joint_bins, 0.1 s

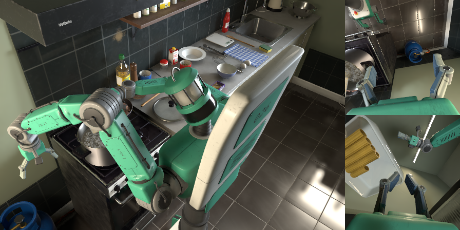R joints 82 17 98 80 -8 -28 -4, 568 130 335, 1 100 7, -10 -7 99, 15. L joints 156 4 -26 98 8 -59 -30, 467 477 294, 0 0 -100, 0 100 0, 116. Torso joints 402. Base. Camera -354 695 1215, 46 -59 -67, -76 -65 4

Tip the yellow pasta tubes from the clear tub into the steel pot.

122 129 134 128 129 124 122 0 128 128 128 128 128 128 128 255 128 128 128 128
